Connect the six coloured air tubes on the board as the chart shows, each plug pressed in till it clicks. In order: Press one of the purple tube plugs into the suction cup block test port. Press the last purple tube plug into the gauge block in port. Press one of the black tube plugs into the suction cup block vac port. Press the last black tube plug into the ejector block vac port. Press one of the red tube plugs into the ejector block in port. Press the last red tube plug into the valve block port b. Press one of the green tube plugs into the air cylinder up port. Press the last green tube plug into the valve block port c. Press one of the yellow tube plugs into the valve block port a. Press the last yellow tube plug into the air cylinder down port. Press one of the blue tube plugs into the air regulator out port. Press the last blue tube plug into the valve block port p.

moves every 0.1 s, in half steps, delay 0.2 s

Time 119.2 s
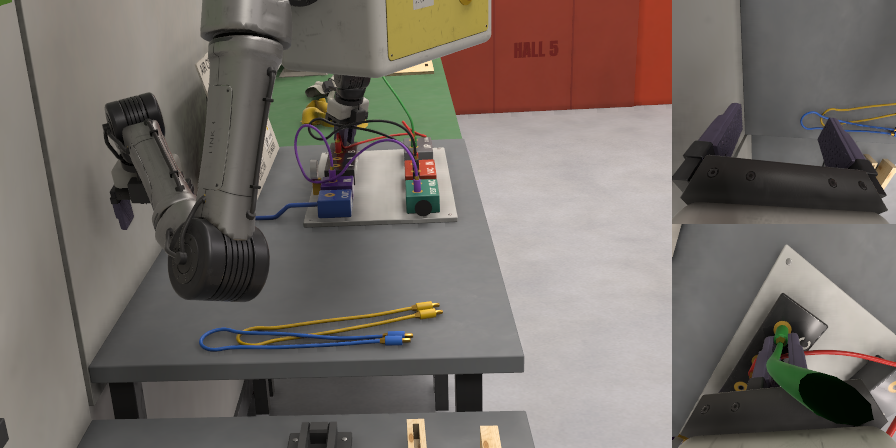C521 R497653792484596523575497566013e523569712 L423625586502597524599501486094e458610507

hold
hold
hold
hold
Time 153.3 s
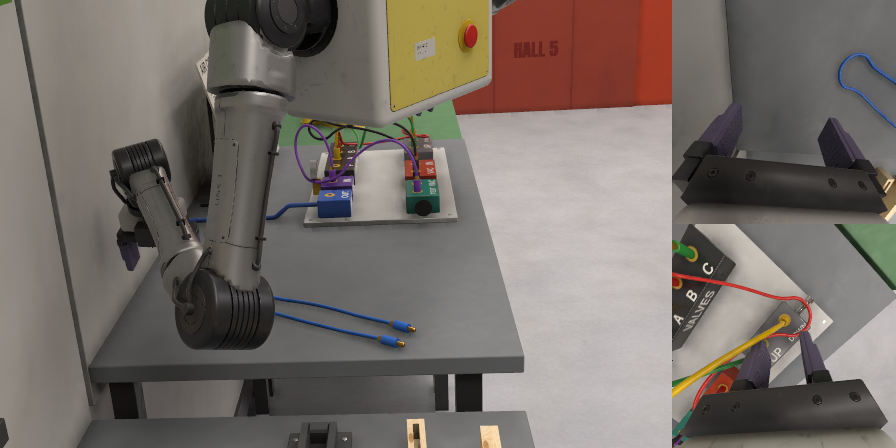C521 R545634794472593525566500575042e586550718 L423643586502597524599501486094e459627507

R503464496
hold
hold
hold
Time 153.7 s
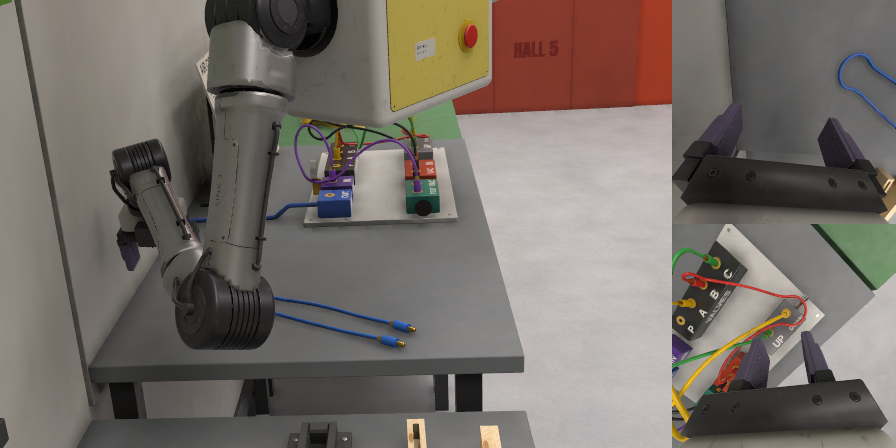C521 R546620793472593524566500575042e593546714 L423643586502597524599501486094e459627507

R500500500
R500492500e500490500 L500492500e500492500
R500476500e500474500 L500476500e500476500
R500458500e502460499 L500458500e500462500
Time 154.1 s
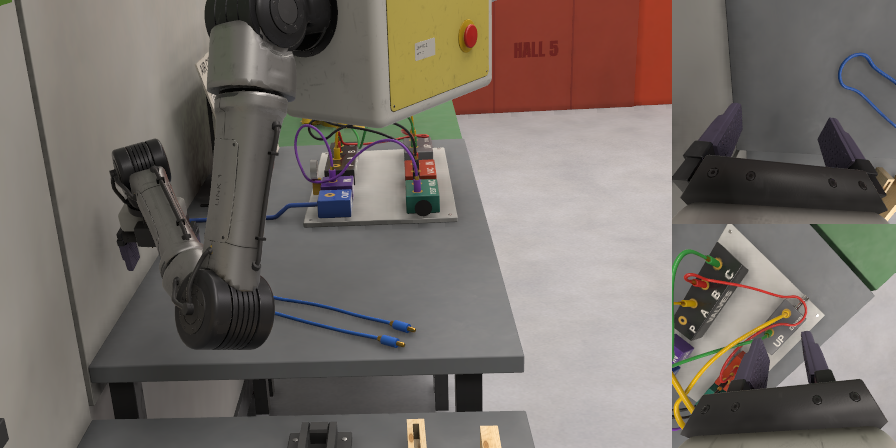C521 R546620793472593524566500575042e593545714 L423642585502597524599501486094e459627507

R500448500e504454498 L500448500e496456502
R500446500e504454498 L500446500e496456502
R500450500e502454499 L500452500e498456501
R500456500e500456500 L500456500e500456500
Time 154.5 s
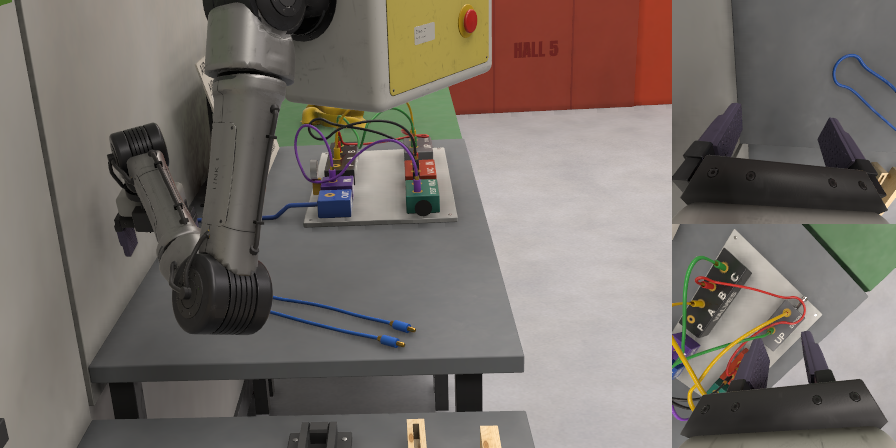C521 R546611793472593524566500575042e594536714 L423633585502597524599501486094e458618508

R498466501e496458502 L500468500e504458498
R500482500e495470503 L500482500e505468497
hold
R502502499
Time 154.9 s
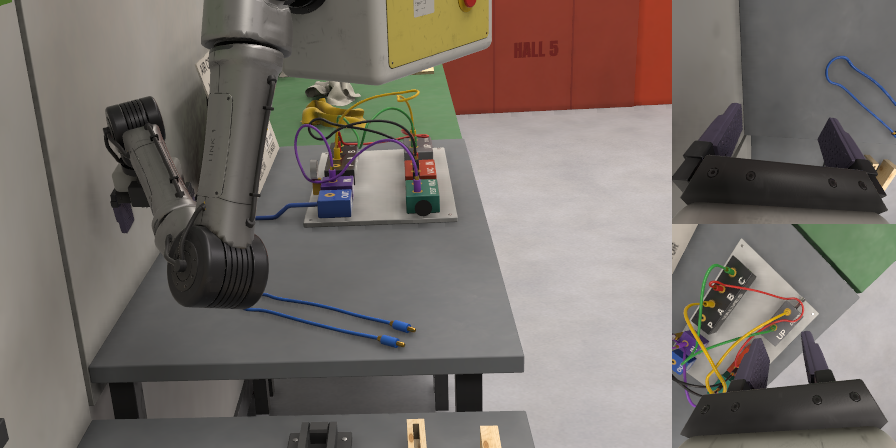C521 R546602793472593524566500575042e593528714 L423625586502597524599501486094e458610507

hold
hold
R500482500
R500464496
